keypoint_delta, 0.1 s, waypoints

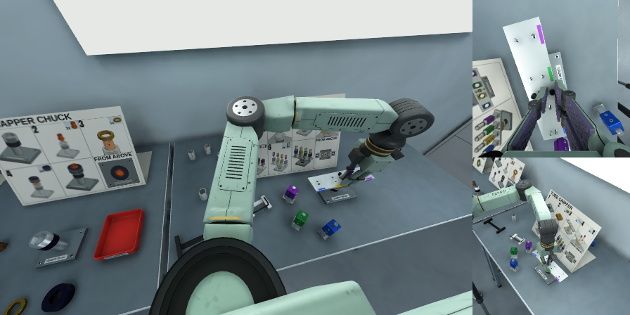R 383 451 308, 0 100 0, -1 0 -100, 13. Base. Head -12 48. Camera 547, 0 74 67, 100 0 0

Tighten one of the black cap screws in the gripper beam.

R500500500480500494520500506 E496498
